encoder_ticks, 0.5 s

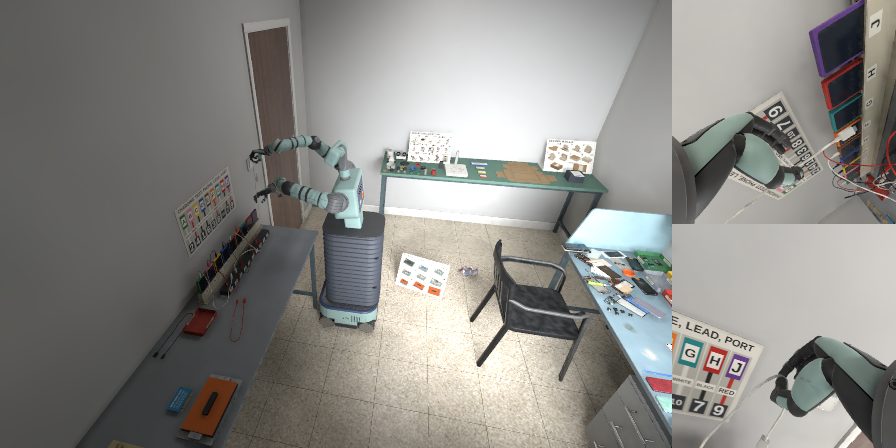R joints 144 23 -101 57 106 -79 117, 611 91 1334, 48 24 -84, 85 -35 39, 0, tips 14 32 90, 16 43 92, 6 38 54. L joints 109 14 -101 62 100 -138 91, 607 92 1055, 0 95 -31, -100 0 0, 28, tips 12 -18 104, 17 -59 105, 4 -60 105. Torso joints 237. Base. Camera -264 1880 2147, 16 -82 -55, -98 -19 -1
3687,2311,904,2698,3252,1149,3383,0,14,32,90,16,43,92,6,38,54,3293,2207,894,2753,3184,475,3082,28,12,-18,104,17,-59,105,4,-60,105,237,0,0,2048

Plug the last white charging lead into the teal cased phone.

3687,2311,904,2699,3252,1149,3382,0,15,36,89,17,39,90,6,38,54,3296,2203,895,2749,3187,472,3082,29,12,-19,104,17,-59,105,3,-60,105,237,0,0,2048
